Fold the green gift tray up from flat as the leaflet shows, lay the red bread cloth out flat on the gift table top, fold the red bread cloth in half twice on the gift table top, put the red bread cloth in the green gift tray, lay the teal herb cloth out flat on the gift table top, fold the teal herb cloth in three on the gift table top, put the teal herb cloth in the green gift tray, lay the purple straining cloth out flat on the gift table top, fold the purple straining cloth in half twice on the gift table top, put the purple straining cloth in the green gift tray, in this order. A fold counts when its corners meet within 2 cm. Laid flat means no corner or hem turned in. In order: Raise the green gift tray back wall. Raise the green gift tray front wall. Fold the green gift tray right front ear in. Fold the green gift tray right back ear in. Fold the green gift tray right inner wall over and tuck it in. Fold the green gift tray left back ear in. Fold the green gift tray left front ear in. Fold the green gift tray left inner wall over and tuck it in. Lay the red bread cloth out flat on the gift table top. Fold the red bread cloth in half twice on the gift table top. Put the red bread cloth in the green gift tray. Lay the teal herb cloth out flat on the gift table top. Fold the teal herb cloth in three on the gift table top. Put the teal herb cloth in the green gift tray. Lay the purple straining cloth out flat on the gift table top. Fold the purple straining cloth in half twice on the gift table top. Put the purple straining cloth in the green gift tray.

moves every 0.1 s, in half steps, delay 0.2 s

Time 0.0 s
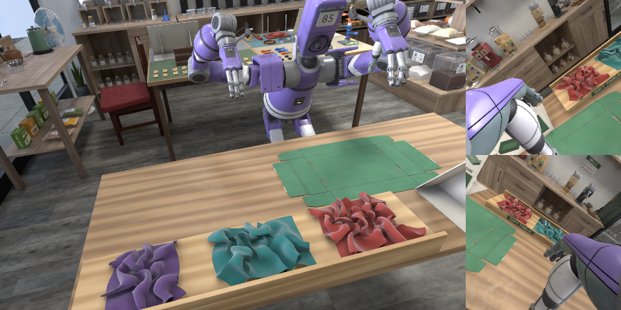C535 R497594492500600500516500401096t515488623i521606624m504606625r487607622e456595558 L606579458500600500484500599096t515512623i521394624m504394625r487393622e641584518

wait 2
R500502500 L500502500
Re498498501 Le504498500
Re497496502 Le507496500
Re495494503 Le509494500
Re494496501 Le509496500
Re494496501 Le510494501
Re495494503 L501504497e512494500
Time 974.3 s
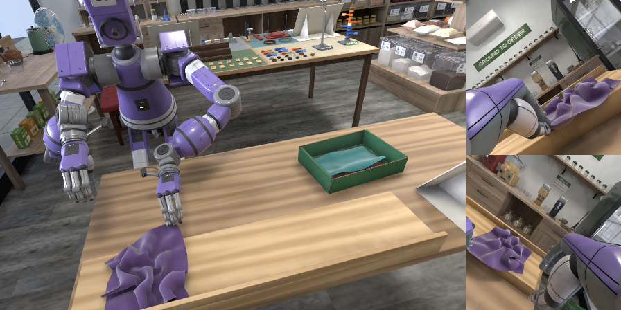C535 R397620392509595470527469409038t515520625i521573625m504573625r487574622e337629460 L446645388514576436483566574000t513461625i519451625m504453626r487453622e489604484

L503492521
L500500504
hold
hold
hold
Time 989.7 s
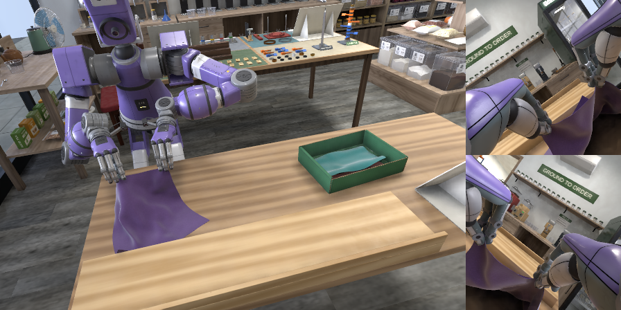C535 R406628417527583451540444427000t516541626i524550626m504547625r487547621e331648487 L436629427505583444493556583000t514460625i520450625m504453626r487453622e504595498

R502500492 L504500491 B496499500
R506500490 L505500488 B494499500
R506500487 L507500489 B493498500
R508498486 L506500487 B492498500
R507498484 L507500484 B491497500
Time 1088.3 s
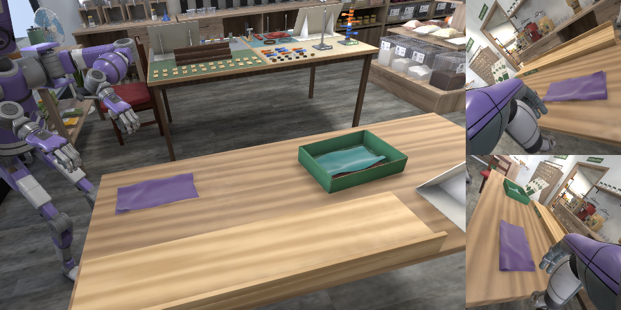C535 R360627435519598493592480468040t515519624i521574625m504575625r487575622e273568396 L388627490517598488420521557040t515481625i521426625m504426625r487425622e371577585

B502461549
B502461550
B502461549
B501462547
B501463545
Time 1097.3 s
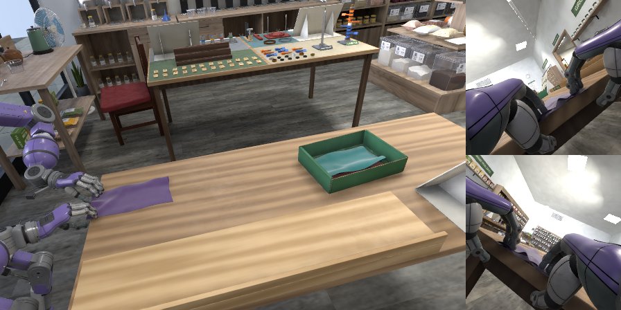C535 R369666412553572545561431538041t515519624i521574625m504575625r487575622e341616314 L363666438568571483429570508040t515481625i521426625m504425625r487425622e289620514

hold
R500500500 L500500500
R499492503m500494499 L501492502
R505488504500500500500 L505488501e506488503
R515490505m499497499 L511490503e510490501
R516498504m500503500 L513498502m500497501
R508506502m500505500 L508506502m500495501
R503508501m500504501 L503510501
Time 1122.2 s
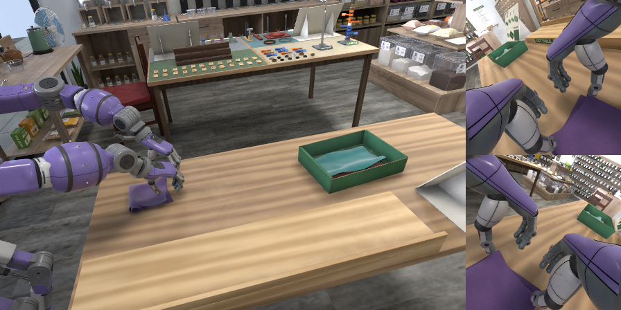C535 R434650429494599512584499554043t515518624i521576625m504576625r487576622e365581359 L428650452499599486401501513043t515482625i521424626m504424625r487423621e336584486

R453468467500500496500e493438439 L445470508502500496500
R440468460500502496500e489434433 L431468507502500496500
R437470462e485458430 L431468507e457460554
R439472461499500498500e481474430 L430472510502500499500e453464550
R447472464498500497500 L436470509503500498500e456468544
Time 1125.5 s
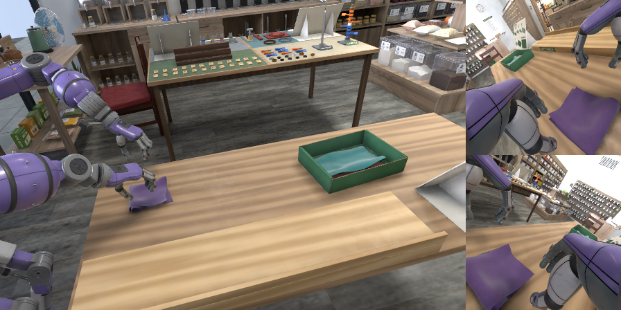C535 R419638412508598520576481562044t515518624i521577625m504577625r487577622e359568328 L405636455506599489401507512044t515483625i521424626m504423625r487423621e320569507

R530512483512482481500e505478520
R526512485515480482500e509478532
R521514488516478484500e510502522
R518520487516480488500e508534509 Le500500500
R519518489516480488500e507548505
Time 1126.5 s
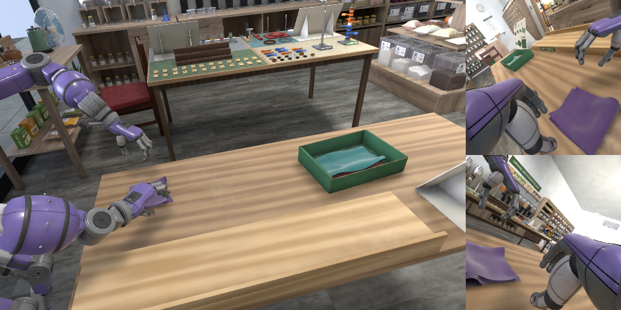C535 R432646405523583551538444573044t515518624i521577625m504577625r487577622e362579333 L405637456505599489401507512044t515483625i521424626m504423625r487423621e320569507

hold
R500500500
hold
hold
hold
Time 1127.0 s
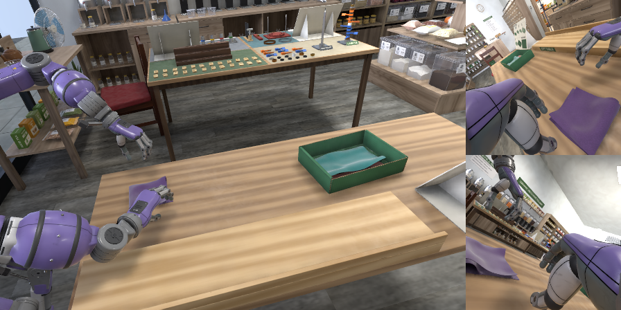C535 R435648404523577560527436572044t515518624i521577625m504577625r487577622e362588337 L405636456506599489401507512044t515483625i521424626m504423625r487423621e320569507

R488496507492512507500t500499500i500501500m500501500r500501500
R473490513485520511500t500498500i500502500m500502500r500502500e486460448
R464484514482522513500
R464486514480524514500t500497500i500502500m500502500r500503500
R465486515480524514500r500502500
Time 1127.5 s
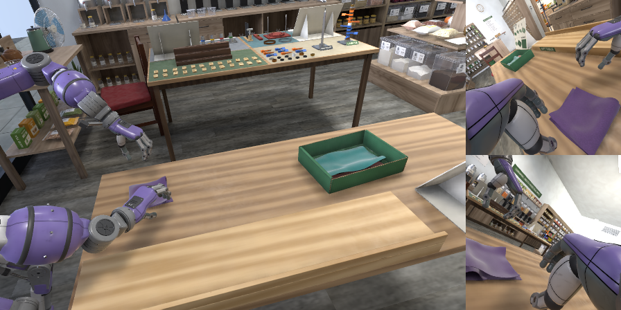C535 R431647406524582552538443573046t515517624i521578625m504578625r487578622e361584331 L405636456506599489401507512044t515483625i521424626m504423625r487423621e320569507

R467490514480524514500t501497500i500502500m500502500r500502500
R466488517480524514500
R465490515480524514500t500498500i500502500m500502500r500502500
R467488514480524514500
R465490515480524514500t500498500i500502500m500502500r500502500
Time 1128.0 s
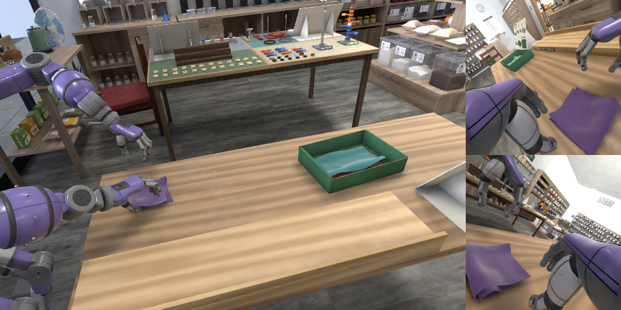C535 R422644409523592531560462570052t515513624i521580625m504580625r487581622e357579322 L405636456506599489401507512044t515483625i521424626m504423625r487423621e320569507

R463500516481524515500
R459510517485524518500i500502500r500502500
R459514517487524521500m500501500r500501500e513490532
R455516519487526521500t500499500m500501500r500501500e515488535
R455516519486526520500e516490539
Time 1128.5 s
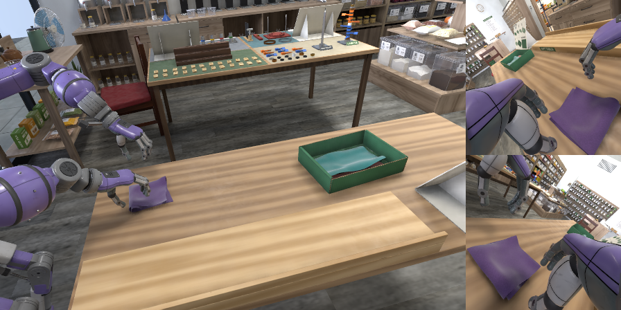C535 R413644412515598513577480561056t515511624i521582625m504582625r487583622e358580324 L405636456506599489401507512044t515483625i521424626m504423625r487423621e320569507

R456520516486524520500t500498500i500501500m500501500r500501500e514496540
R457514518488524519500m500501500e514494545
R461520516488524519500
R475520509492516514500
R493520504
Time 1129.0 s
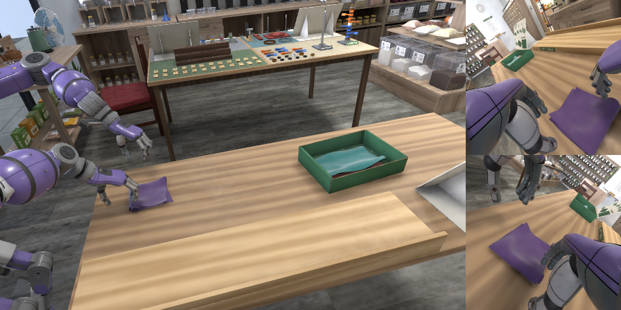C535 R399649417496600499592504540059t515510624i521584625m504584625r487584622e362578335 L405636456506599489401507512044t515483625i521424626m504423625r487423621e320568507

R501522502
R503520501
R505518501
R508516502
R511514503
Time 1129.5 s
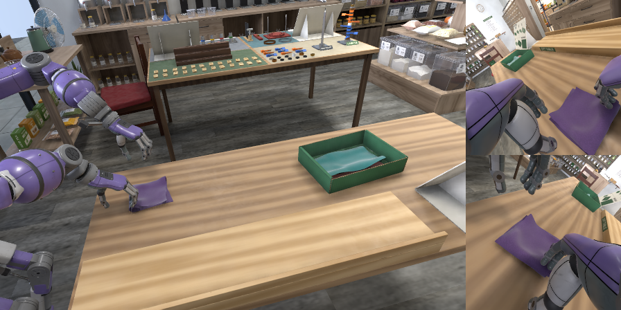C535 R397654418491600497593509535060t515509624i521584625m504584625r487584622e363581339 L406636456506599489401507512044t515483625i521424626m504423625r487423621e320568507

R511512503
R512510505
R515510505
R515508505
R514508504
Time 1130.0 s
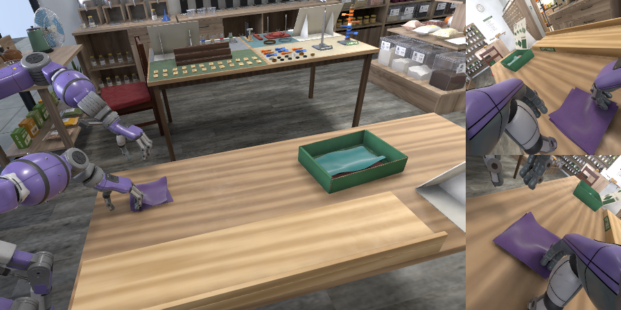C535 R400657419491600497593509535060t515509624i521584625m504584625r487584622e364583341 L405636456506599489401507512044t515483625i521424626m504423625r487423621e320569507

R515504505
R517502506
R517500506
R516500504e501494511
R516502504m500501500
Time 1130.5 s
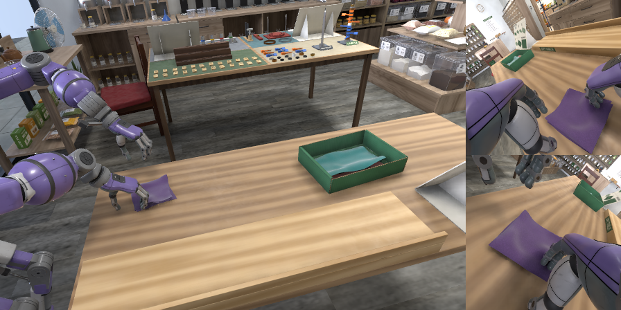C535 R404659420491600497593509535059t515509624i521584625m504584625r487584622e364584344 L405636456506599489401507512044t515483625i521424626m504423625r487423621e320569507

R516500504
R511496503
R507488500m500501501
R505484501
R504480500t500503500i500498500m500497500r500498500
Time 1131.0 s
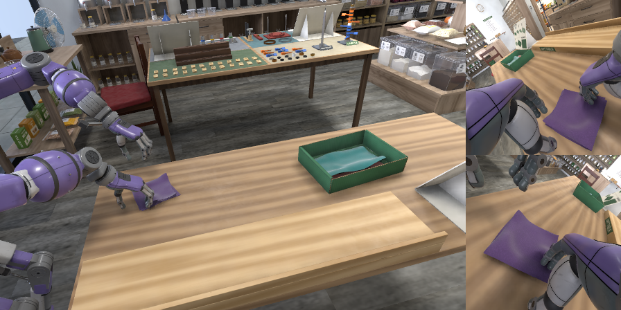C535 R408658421491600497593509535060t515509624i521584625m504584625r487584622e364584346 L406636456506599489401507512044t515483625i521424626m504423625r487423621e320568507

R503472494501496495500t500506500i500497500m500499499r500494500
R503464485504490491500t500503500m500498499r500498500
R502462483506488490500t500502500m500499500r500497500
R503462482504490491500t500506500i500496500m500497500r500496500
R502462483504490491500t500504500i500495500m500496500r500496500e493478467
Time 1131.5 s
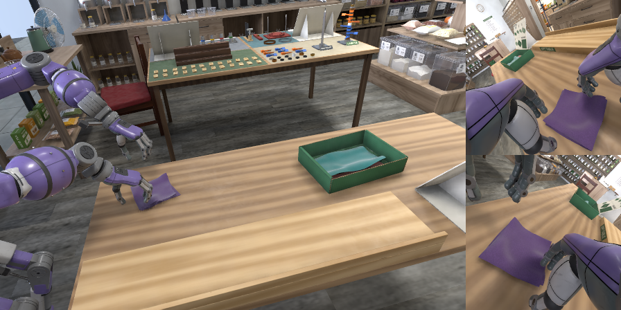C535 R409651419496600498592504539054t515513624i521581625m504583625r487581622e364581343 L406636456506599489401507512044t515483625i521424626m504423625r487423621e320568507

R502464483504490491500m500495500
R501480490t500501500i500499500m500500501
R501490497502496499500t500508499i500496500m500499500
Rt500501500i500499500
Rt500506500i500496500m500496500
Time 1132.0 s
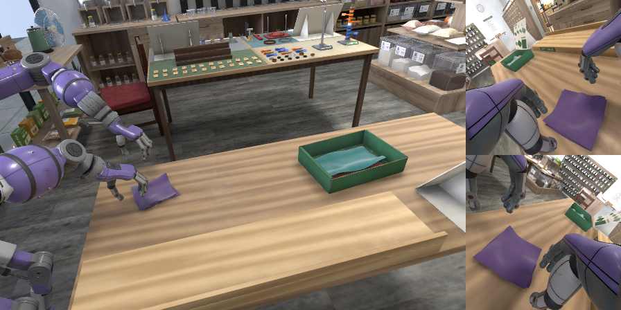C535 R410643416503600501589497546045t515518624i521577625m504579625r487577622e362577334 L405636456506599489401507512044t515483625i521424626m504423625r487423621e320569507

Rt500496500i500502500m500498500
Rt500496500
hold
hold
hold
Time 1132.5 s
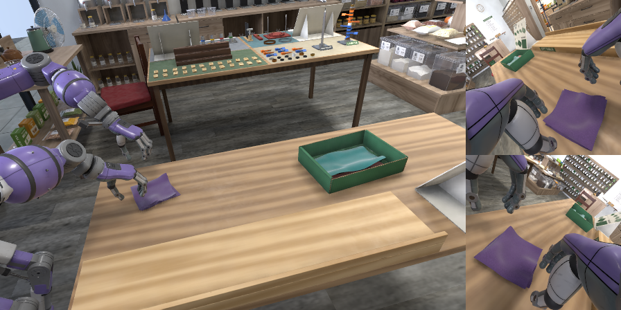C535 R410643416503600502588497547043t515518624i521576625m504576625r487577622e362577334 L405636456506599489401507512044t515483625i521424626m504423625r487423621e320569507

R523510517498500504500
R547522533497500506500
R555526540495500507500
R557526539495500507500
R554526538497500506500e509518580
R551526537497500506500
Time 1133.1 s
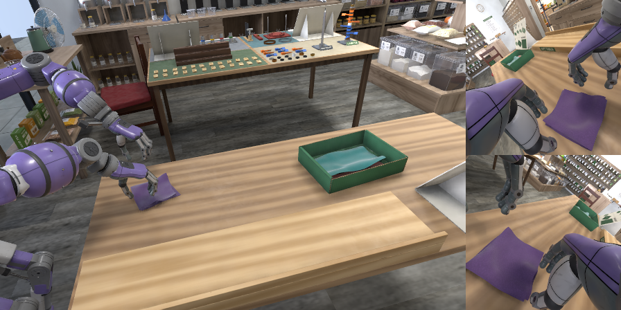C535 R418647421499600499588502547044t515517624i521576625m504576625r487577622e364579344 L406636456506599489401507512044t515483625i521424626m504423625r487423621e320569507

R536524528
R518526515
R508526509
R505526509
R506520506
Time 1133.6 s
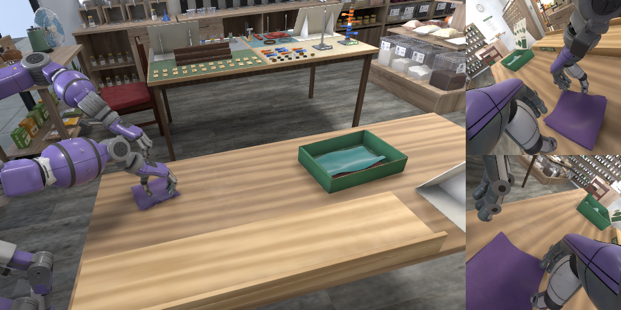C535 R428654429493600497588508547044t515517624i521576625m504576625r487577622e365585361 L406636456506599489401507512044t515483625i521424626m504423625r487423621e320569507

R507514505
R506512503
R506510503
R505506504
R504504502
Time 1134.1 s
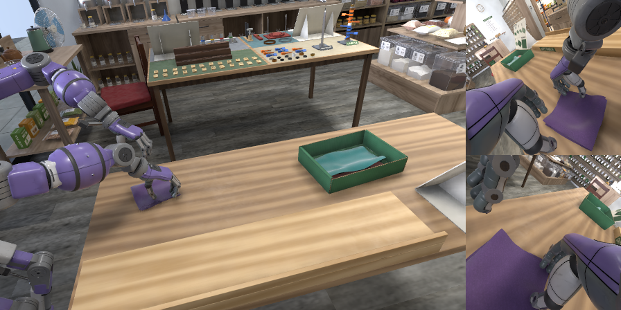C535 R430659430494600497588507547044t515517624i521576625m504576625r487577622e365589365 L405636456506599489401507512044t515483625i521424626m504423625r487423621e320569507

R503506501
R503506501
R502506499i500501501
hold
Ri500502501m500501501
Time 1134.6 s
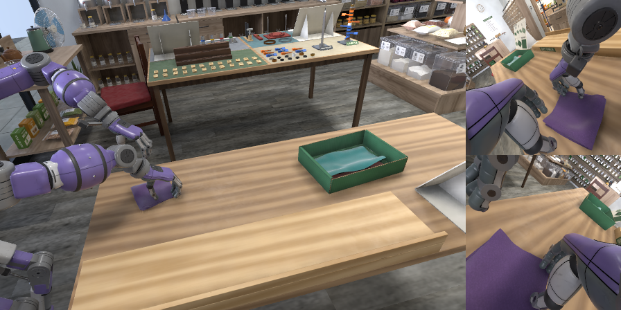C535 R430660431494600497588507547043t515517624i521575625m504576625r487577622e364590366 L405636456506599489401507512044t515483625i521424626m504423625r487423621e320569507

Ri500503501
Rm500501501
Ri500504500
Rm500502500
hold
R502502499i500504500
R502498499
R500494500
R500490500
R503488501i500499500m500499500
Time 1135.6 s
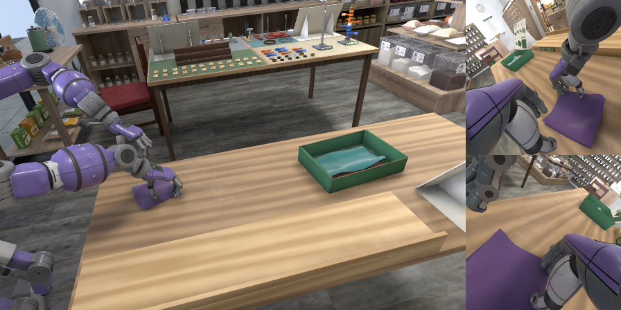C535 R431659431494600497588507547045t515517624i521577625m504577625r487577622e364590366 L405636456506599489401507512044t515483625i521424626m504423625r487423621e320569507

R499488498i500498500
R487478485501500497500
R470468468503502494500
R462462462505500493500i500499500e504456417
R459460461505500493500
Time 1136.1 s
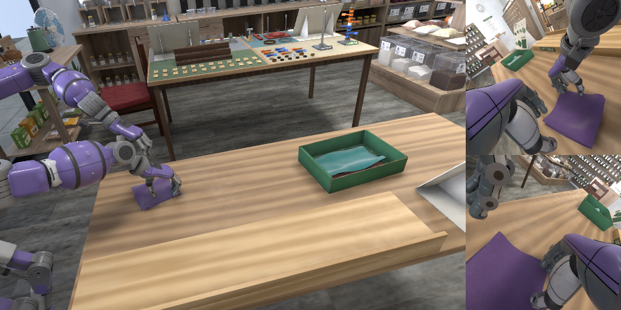C535 R430656430495600497588506547045t515517624i521577625m504576625r487577622e365587363 L406636456506599489401507512044t515483625i521424626m504423625r487423621e320569507

R460460463505500493500
R464464465503500494500
R478478478
R492492493
hold
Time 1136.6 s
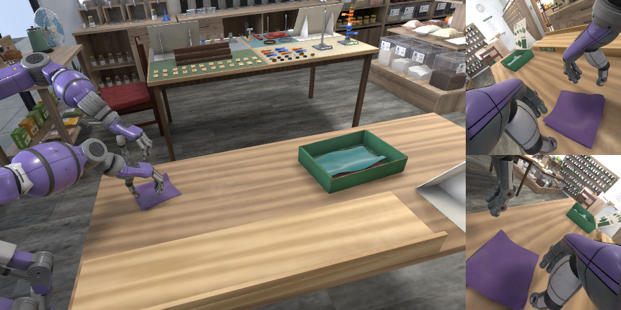C535 R420645420503600501588497546045t515517624i521576625m504576625r487577622e364578343 L405636456506599489401507512044t515483625i521424626m504423625r487423621e320569507

hold
hold
hold
hold
hold
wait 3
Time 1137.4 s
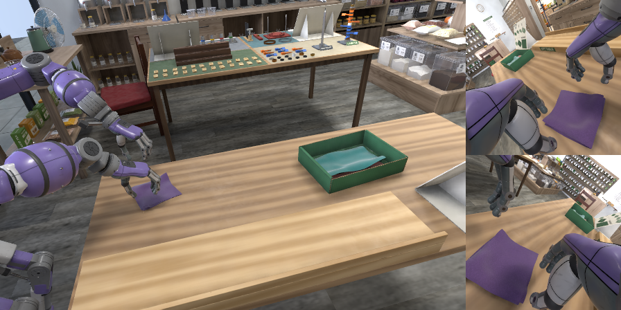C535 R419644419503600501588497547045t515517624i521576625m504576625r487577622e364577341 L405636456506599489401507512044t515483625i521424626m504423625r487423621e320569507

hold
R496506500500488504500 L496514489500494504500t500499500m500501500
R492512502500474507500t500504500i500497500m500499500r500499500 L493526476502486508500r500501500
R494514501500470507500t500501500i500499500 L492534470503484510500
R495512503500470507500t500504500i500498500m500498500r500499500 L493532472503484510500t500499500i500501500m500501500
R493512504500470509500t500500501i501500500m500499500r500499500 L491532473502484508500r500501500
R491512505500470509500i500499500r500499500 L492530474502484508500t500499500
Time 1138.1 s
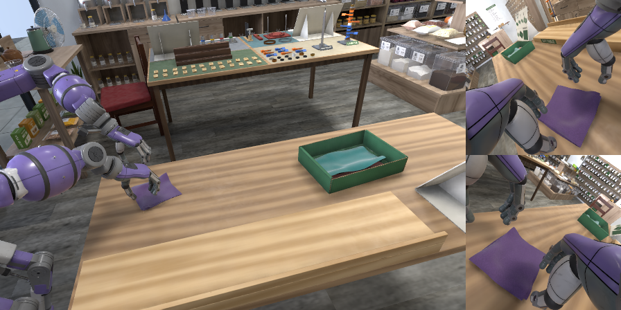C535 R418647419498600501579501561041t515519624i521575625m504576625r487576622e364579341 L404642451501600490400501503043t515482624i521424626m504424625r488424621e323570504

R490514503500468509500t500499500e500514509 L491532473503484510500i500501500m500501500
R492514502500472507500 L492530474503484510500
R497520502499482505500 L495532482501490506500
R497530499 L497534495500496504500
R500530500497500502500 L500530500499500503500
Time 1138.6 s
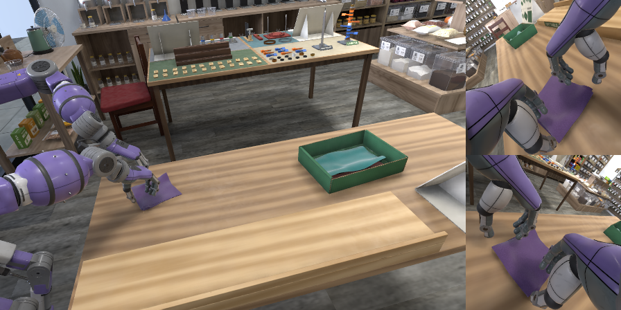C535 R415650420490600499560507580040t515519624i521574625m504575625r487575622e364582342 L401650444494600492401493488040t515481625i521426626m504426625r488425621e330573497

R500530500 L500528500
R500526500 L500526500
R499522498 L500522500e504508495
R500518500 L500520500e504506495
R497518499 L498516501
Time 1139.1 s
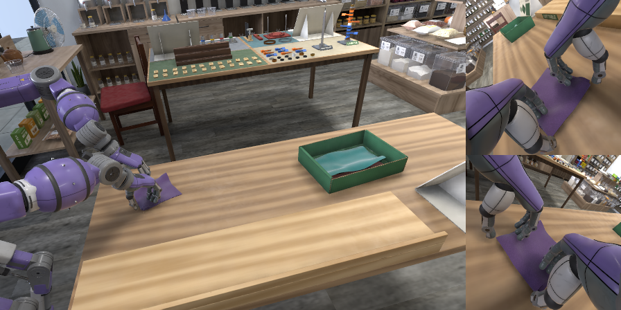C535 R415658420489599497559509580040t515519624i521574625m504575625r487575622e364587345 L401658444492599492401492488040t515481625i521426626m504426625r488425621e331578495

R485512497500504500500e500494491 L488510500500504500500
R468510493498508501500i500501500e498484480 L476508498501508502500
R458510492498510501500e497482474 L468508496499510503500
R457508490499510503500e495486475 L468508496499510503500
R457508490499510503500e495488475 L467508498499512503500m500499501
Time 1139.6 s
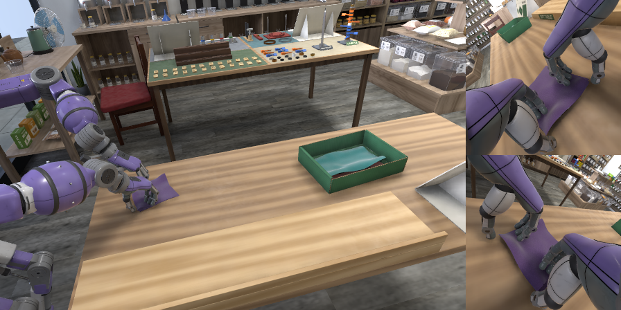C535 R411660420490599498562508578040t515519624i521574625m504574624r487575622e364587343 L398660444493599493401492491040t515481625i521426626m504426625r488425621e331578495

R457510490499510503500m500501501 L467508498501512502500
R457508490498510504500m500501502 L466508497501510502500
R456508488498512504500 L465508495499510503500i500500499m499499501
R456508488499512503500 L466508497499512503500
R455510489499510503500 L463508496499512503500
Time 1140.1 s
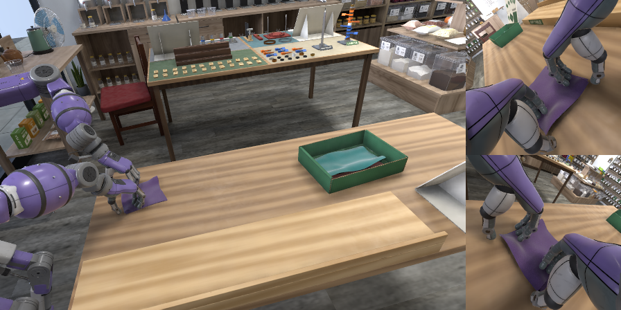C535 R402659418490599499569507572040t515519624i521574625m504574625r487575622e362583336 L391660443493600493400493500040t515481625i521425626m504426625r488425621e328578500

R456510491498510504500 L463508496500510504500m500500501e490494510
R456510491498512504500m501500501 L465508495500510504500i500500501
R457510490499510503500 L468510496498510501500
R457510490500508500500 L465510495499508498500
R457510490502506499500 L463510496499506498500
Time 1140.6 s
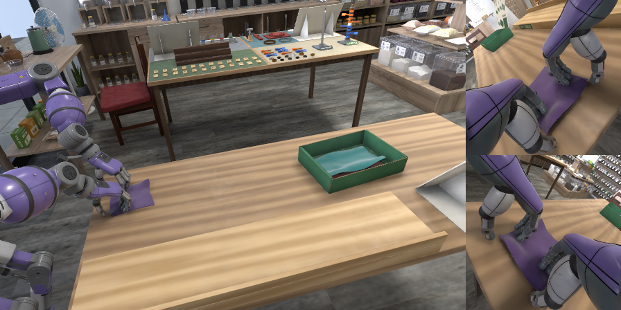C535 R391659416490600500576507565041t515519624i521574625m504575625r487575622e360583331 L383659441492599494401493510041t515481625i521425625m504425625r488425621e324577504

R459510489502506499500 L463510496499506498500
R460512491502506499500e494510485 L463510496500506500500
R460512491503506498500 L465510495499506498500m501500501
R465516490508506491500m499500501 L468514497497502486500e479526519
R472518491516504479500 L473518497494500473500i500501499
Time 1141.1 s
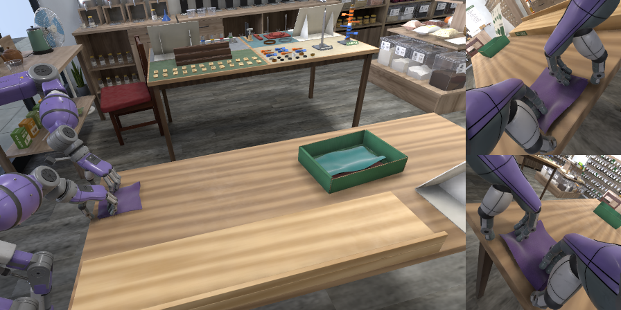C535 R380660414494600504580502560041t515519624i521574625m505574625r487575622e358586326 L374660440496600494401497517041t515481625i521425626m504425625r488425621e320579508

R474520492519502473500 L473520497493498467500m500501501
R477522492521502472500 L475520496495496466500
R477522492522504474500 L477520497493496467500i500499501
R477520492521504476500m501496501e466550476 L479520496493498467500m500504500e464558509
R478520494520502475500m501494500e467548482 L477520497493498467500m500505500e466556505
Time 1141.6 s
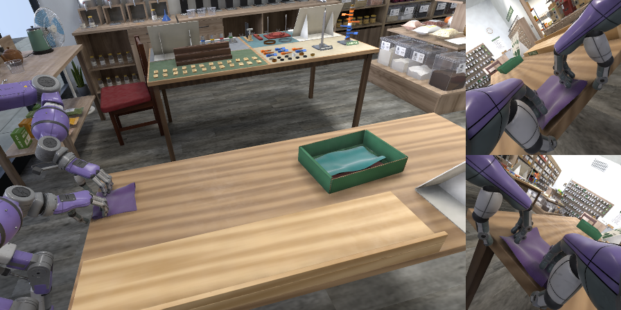C535 R375662412518596520579474555042t515519624i521575625m503578626r487575622e352598317 L369662439524597490405525515042t515481625i521426625m504422626r488425621e312591514

R479520496519502473500m501493499e466550485 L477520497493498467500m500507499
R479520496520502475500m500492498e465550488 L482518497493498467500
R484520496520502475500m500491498e467546491 L485518497493498467500i500501499m500508498
R486518496522502474500m500491498e470544496 L486518496493498467500m500508498
R485518497520502475500i500499500m501490498 L486516496494498469500
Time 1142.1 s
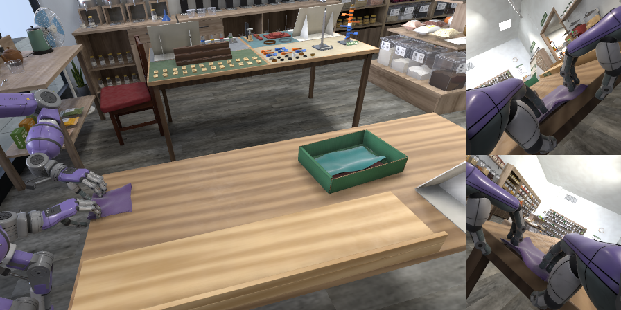C535 R371664412541583536570445546043t515519624i521575625m504578626r487575622e343611312 L365664438553583485417555511042t515481625i521425626m504423626r488425621e303606515

R489514497512502484500 L489512497496498481500i500501500m501508499
Rm501491498 L496508500m501508498
Rm500491498
Rm500491498 Li500501500
hold
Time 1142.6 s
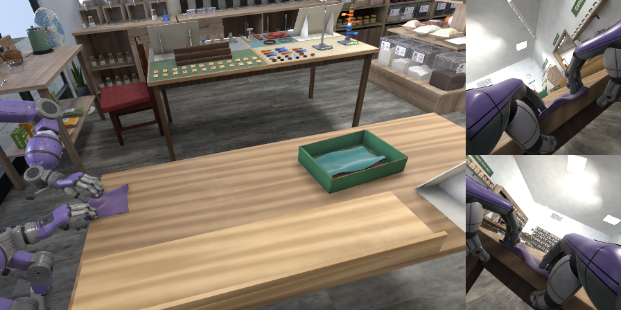C535 R369665412554571545561430538041t515519624i521574625m505576626r487575622e338618312 L363665437568571483429570508041t515481624i521426625m504425625r488425621e299614513

R498506501501500502500t500499500i500501500r500501500 L500506500500500500500t500501500i499500500m500506498r500499500
R504506507503500498500 L506506499500500496500
R508506514506500494500t500498500i500502500m500493497r500502500 L513504499498500492500t500502500i500498500m500505499r500498500
R512504516507500492500r500501500 L517502497498498488500r500499500
R513504515508500491500t500499500 L518502499498498488500t500501500m500502500
R510500510505500493500m499498500 L513498502498500492500m500500501
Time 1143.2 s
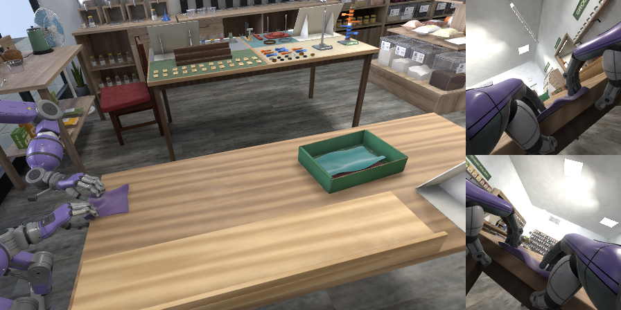C535 R370665413556568546559427536041t515518624i521575625m504573624r487576622e338620313 L365665437571569482432573508040t515482624i520425625m504428624r488424621e299616513

R507496505504502495500t500501500i500499500m500501501r500497500 L508494502499500494500t500499500i500501500r500501500
R506494503502502496500m500503502r500499500 L505492501m500498501
R505494501502500496500t500503500i500497500m500502502r500497500 L503494501500500496500t500497500i500503500m500499500r500503500
R502492499t500503500i500499500m500501501r500494500 L499494503t500496500i500501500m500501500r500507500
R499492498502500499500t500507500i500497500m500498500 L498494504499500498500t500492499i500503500m500503500r500507500
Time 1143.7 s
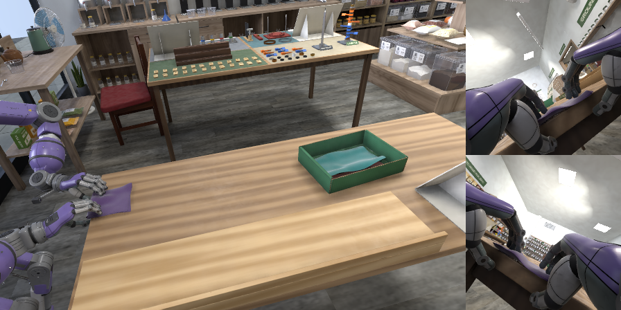C535 R373664416561562549554422532041t515518624i521576625m504572624r487575622e338622316 L368664437576562482438578506040t515482624i521425625m504428625r488424621e300617511

R497492499502500499500t500507499 L497492502499500498500
R496494498t500507499i500496500m500497500r500497500 L498494501t500493499i500504500m500503500r500504500
R498494497501500497500t500506499i500496500m500497500r500497500 L498494501501500497500
R499494498 L497492499
R497496499500500500500 L497494499500500500500
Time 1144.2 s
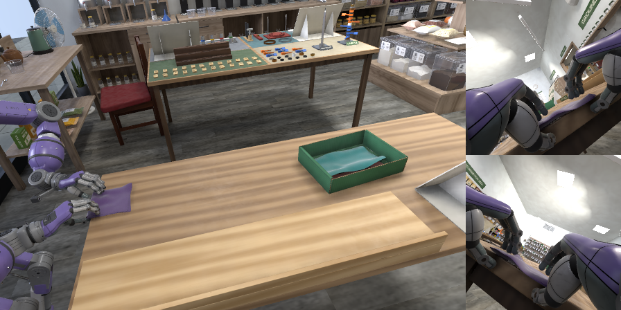C535 R372662415562561550553421531031t516524624i521571625m504570625r487568622e337622315 L367662438577561481439579506031t516476624i521429625m504431625r488432621e299617512

R497496499499500503500 L498498501499500503500
R496496498t500504500i500497500m500497500r500497500 L497498502
R498498497499500503500t500505499i500497499 L496496500501500502500t500496499i500503499m500503499r500503500e504492502
R496498498498500504500t499498501i500498500m500498500r500497500 L496496500502500503500t500495499i500504499
Rt499501501i500496500m500496500r500494500 L497498499500500504500t500494499i500504499m500503499
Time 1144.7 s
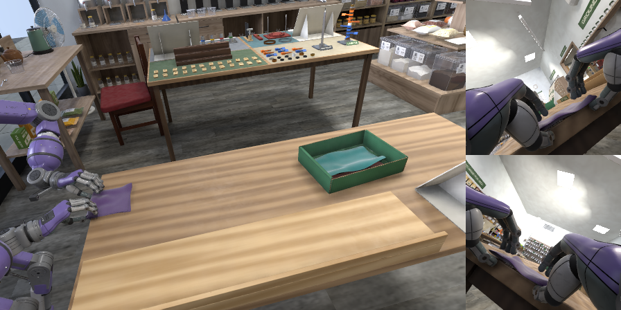C535 R371661415561561550553421531023t516529623i521567625m504567625r487565622e337621314 L366661438577561481439579506026t516473624i521430625m504432625r488434621e298616513

R497498499m500496500 L498500501t499500501i500502501m500503501r500504500
Rt500503500i500496500m500496500r500494500 Lr500505500
Rt500504500i500496500m500496500r500494500 Lt499501502i500502501m500503501
Rt500504500i500496500m500496500r500494500 Lt500498501i500504500m500505500r500505500
Rt500504500i500496500m500496500r500494500 Lt500496500i500505500m500505500r500505500
